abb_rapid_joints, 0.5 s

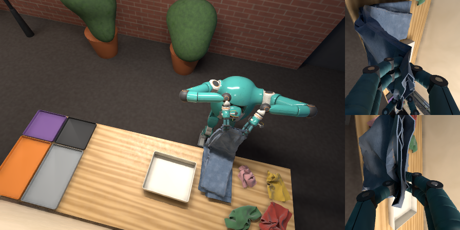R joints 103 69 -48 135 -98 88 -93, 403 -94 1220, 68 26 -69, 71 0 70, 1, tips 0 -11 145, 12 7 147, -12 7 147. L joints 129 72 -83 135 -98 60 93, 403 44 1214, 65 -38 -66, 71 0 70, 0, tips 0 12 146, 12 -6 147, -12 -5 147. Torso joints 485. Base. Camera 1084 -414 2483, -48 -6 -87, -22 97 5
T_ROB_R: MoveAbsJ [102.6,68.5,-47.9,134.6,-98.0,87.6,-93.3], vmax, fine, tool0;
T_ROB_R: g_MoveTo 1.2;
T_ROB_R: Set_thumb [0.0,-11.4,144.9];
T_ROB_R: Set_index [11.5,6.8,146.9];
T_ROB_R: Set_middle [-11.5,7.2,147.2];
T_ROB_L: MoveAbsJ [129.2,71.8,-82.9,134.6,-98.2,60.2,93.3], vmax, fine, tool0;
T_ROB_L: g_MoveTo 0.0;
T_ROB_L: Set_thumb [0.0,11.8,145.6];
T_ROB_L: Set_index [11.5,-5.7,147.0];
T_ROB_L: Set_middle [-11.5,-4.5,147.0];
Set_torso [484.8];
Set_base [0.0,0.0,0.0];

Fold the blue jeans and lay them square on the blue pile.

T_ROB_R: MoveAbsJ [101.9,68.6,-48.0,134.7,-98.3,87.3,-93.4], vmax, fine, tool0;
T_ROB_R: g_MoveTo 0.0;
T_ROB_R: Set_thumb [0.0,13.5,131.5];
T_ROB_R: Set_index [11.5,-14.6,135.3];
T_ROB_R: Set_middle [-11.5,-14.7,135.6];
T_ROB_L: MoveAbsJ [128.4,71.5,-83.2,134.5,-98.7,59.9,93.5], vmax, fine, tool0;
T_ROB_L: Set_thumb [0.0,-16.0,129.6];
T_ROB_L: Set_index [11.5,15.7,135.3];
T_ROB_L: Set_middle [-11.5,17.4,134.8];
Set_base [0.5,0.0,0.0];
